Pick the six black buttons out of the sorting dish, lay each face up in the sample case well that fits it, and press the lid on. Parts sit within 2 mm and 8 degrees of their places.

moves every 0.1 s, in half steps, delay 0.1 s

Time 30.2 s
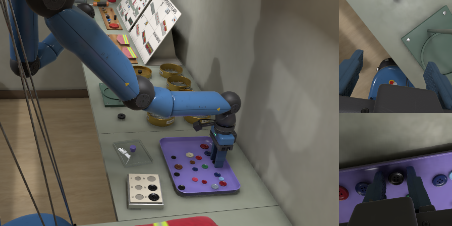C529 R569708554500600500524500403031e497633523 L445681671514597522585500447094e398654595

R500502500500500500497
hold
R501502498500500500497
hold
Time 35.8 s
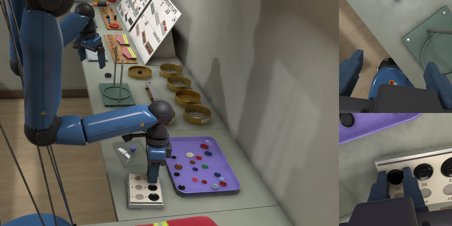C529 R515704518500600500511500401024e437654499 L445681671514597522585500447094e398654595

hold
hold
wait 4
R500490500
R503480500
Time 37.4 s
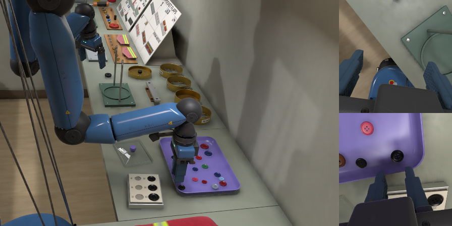C529 R536699517499600500520500402030e458653503 L446681671514597522585500447094e398654595

R514524500
R504518501
hold
hold
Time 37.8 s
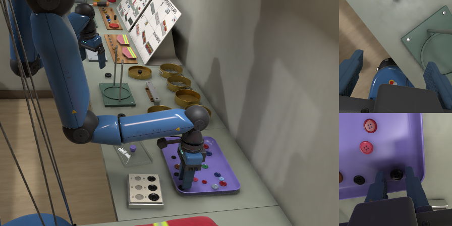C529 R540704517500600501523501403030e461652503 L445681671514597522585500447094e398654595

hold
hold
R500502500
R500504500
R500510500
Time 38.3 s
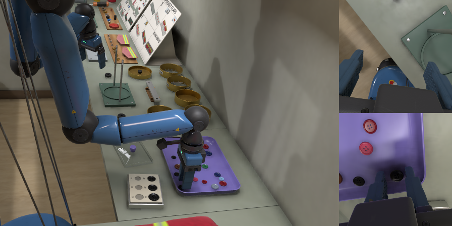C529 R540705517500600501523501403030e461652503 L445681671514597522585500447094e398654595

R500514500
R500512500
R501510498
R501508498
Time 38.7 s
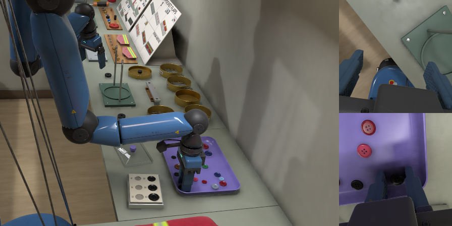C529 R540707517500600501523501403030e461652503 L445681671514597522585500447094e398654595

R500504500
hold
R500502500500500500497
hold
hold
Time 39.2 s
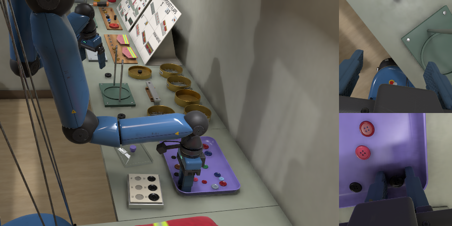C529 R540708517500600500523500403030e461652503 L445681671514597522585500447094e398654595

hold
R500502500500500500497
hold
R500502500500500500497
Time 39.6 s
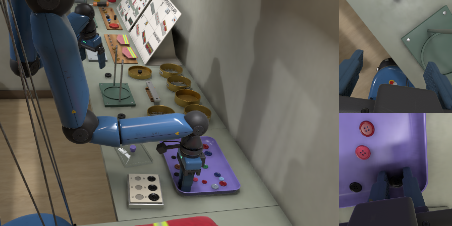C529 R540708517500600500523500403024e461652503 L445681671514597522585500447094e398654595

hold
R500500500500500500497
hold
hold
R500502500500500500497
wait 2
R500490500
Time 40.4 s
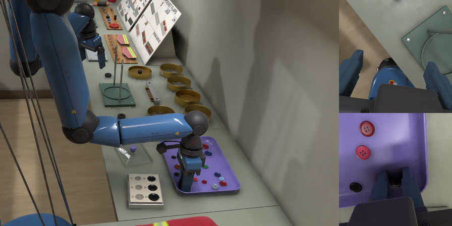C529 R540708517500600500523500403022e461652503 L445681671514597522585500447094e398654595

R498478499
R493460495
R483448490500502500500
R465462477500506500500
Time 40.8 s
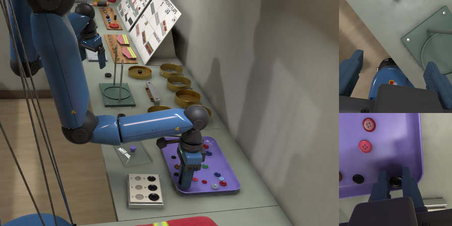C529 R539702516500600500523500403022e461652503 L446681671514597522585500447094e398654595

R448484466500506500500
R441496463499506502500
R439500462499506502500
R439502462500506500500
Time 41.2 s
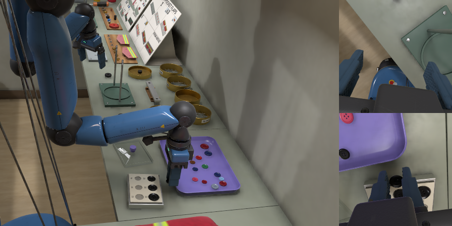C529 R528698509500600500518500402022e451654501 L445681671514597522585500447094e398654595

R441502463500506500500
R441500463499506502500
R443502462499506502500
R451512468500504500500
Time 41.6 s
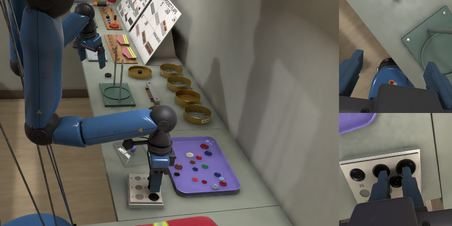C529 R515698501500600500514500401022e437654500 L445681671514597522585500447094e398654595

R465520477500504500500
R482520487
R495516497
R500510500
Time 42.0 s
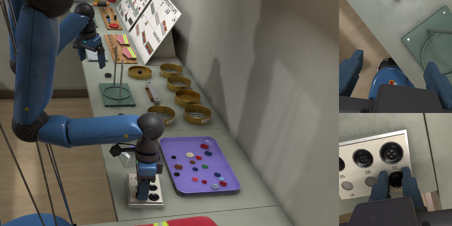C529 R508702496500600501511501401022e429653501 L445681671514597522585500447094e398654595

R500504500
hold
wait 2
R500500500
R500502500
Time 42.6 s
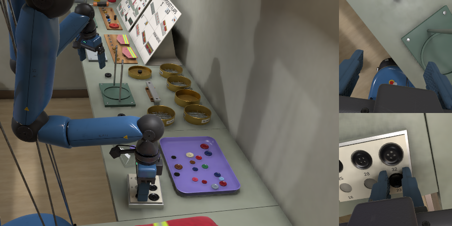C529 R508703496500600500511500401022e429653501 L445681671514597522585500447094e398654595

hold
hold
hold
R500500500500500500507
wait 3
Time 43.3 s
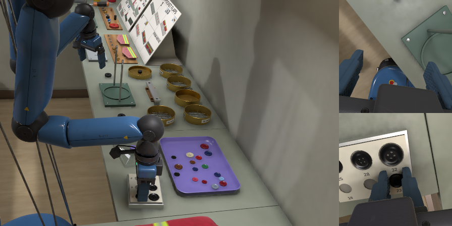C529 R508704496500600500511500401022e429653501 L445681671514597522585500447094e398654595

hold
hold
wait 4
R500490500
R503480502
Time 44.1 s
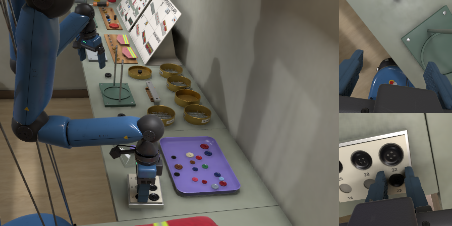C529 R508704496500600500511500401029e429653501 L445681671514597522585500447094e398654595

R515478518
R528480537500500500497
R537488548
R542496552
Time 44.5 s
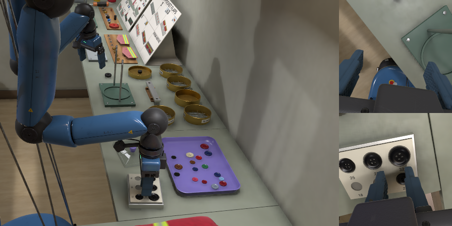C529 R511699501500600500511500401029e432654500 L445681671514597522585500447094e398654595

R541500553500500500507
R541500553
R540500550
R540498550
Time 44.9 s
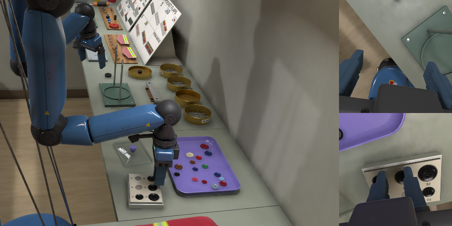C529 R521699512500600500511500401026e443654500 L446681671514597522585500447094e398654595

R540498550
R542500552
R541500553
R539502549
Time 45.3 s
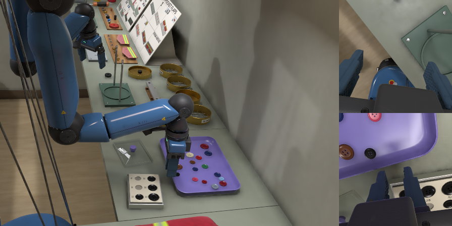C529 R530699524500600500511500401026e454653503 L445681671514597522585500447094e398654595

R530516538
R520526524
R509524511
R502516504
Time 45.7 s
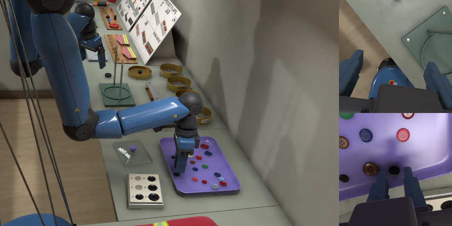C529 R536702532500600500511500401026e461652506 L446681671514597522585500447094e398654595

R500508500
hold
hold
R500502500
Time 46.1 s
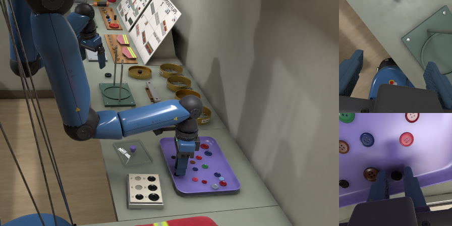C529 R537705533500600500511500401026e461652506 L445681671514597522585500447094e398654595

R500506500
R500510497
R500512497
R501512498
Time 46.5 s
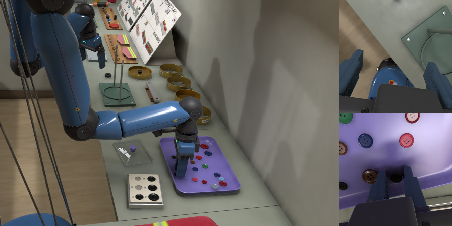C529 R537706532500600500511500401026e461652506 L445681671514597522585500447094e398654595

R501510498
R500506500
R500504500
hold
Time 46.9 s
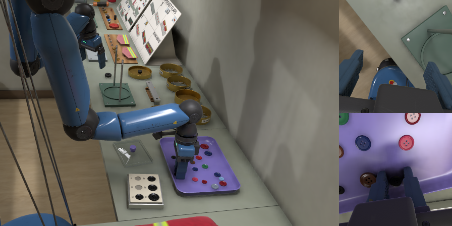C529 R537708532500600500511500401026e461652506 L445681671514597522585500447094e398654595

hold
R500500500500500500497
hold
hold
R500500500500500500497
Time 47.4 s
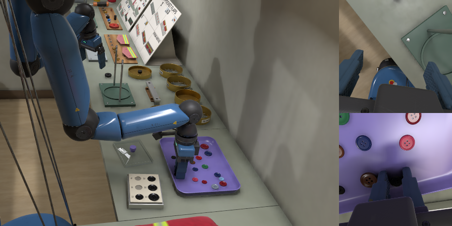C529 R537708532500600500511500401023e461652506 L445681671514597522585500447094e398654595

hold
R500500500500500500497
hold
R500500500500500500497
hold
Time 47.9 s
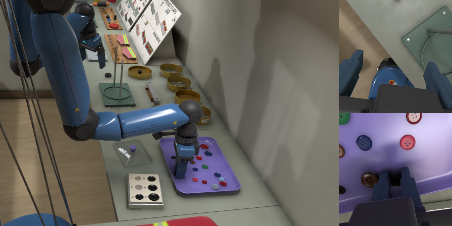C529 R537708532500600500511500401019e461652506 L445681671514597522585500447094e398654595

R500500500500500500497
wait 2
R500490500
R498476499
R493458495
R483450486
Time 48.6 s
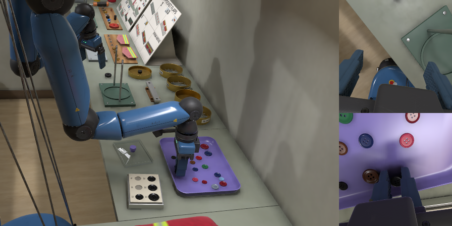C529 R537705532500600500511500401019e461652506 L446681671514597522585500447094e398654595

R466464471
R451484458
R446496452
R443500452
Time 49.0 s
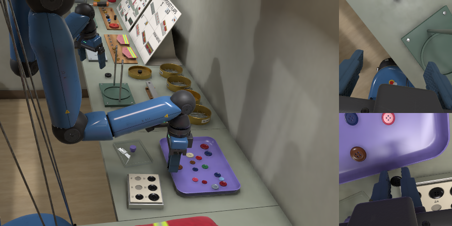C529 R529698525500600500511500401019e454653503 L445681671514597521585500447094e398654595

R445500454
R445500454
R445500454
R446502455
